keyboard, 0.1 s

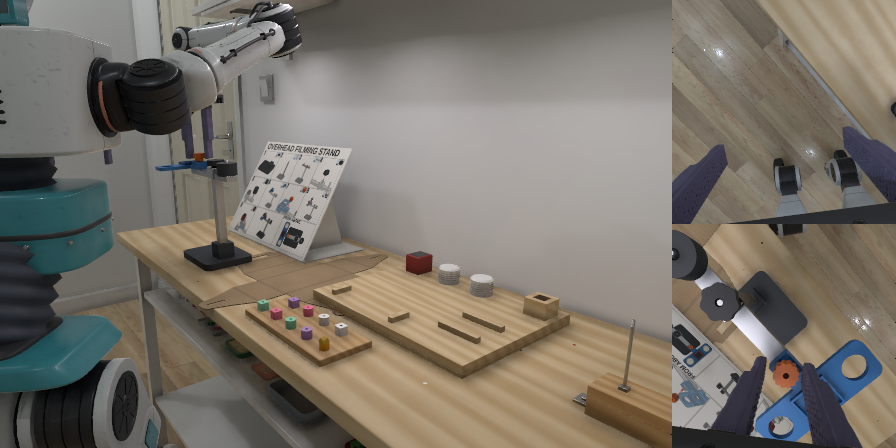R -335 100 1198, 1 100 1, -97 1 24, 39. L -633 113 1202, 0 100 0, 100 0 6, 128. Base. Camera 359, 0 23 97, 100 1 0

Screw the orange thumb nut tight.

R> s1 q10 x39
